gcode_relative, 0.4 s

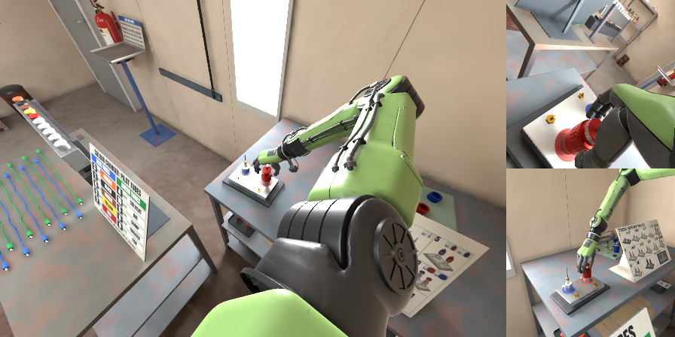R 372 -508 943, 5 -10 -99, 93 36 1, 57, tips 14 10 125, 24 83 125, 7 83 126, -10 40 66. Base. Head -52 50. Camera 98 -61 1586, 39 -51 -77, -79 -61 0

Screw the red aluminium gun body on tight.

G91 G1 X0.0 Y0.0 Z0.0 A0.0 B0.0 C0.0 S44.6
M100 (thumb) 0.7 6.5 0.0
M100 (index) 0.0 -7.5 0.0
M100 (middle) 0.0 -8.9 0.0
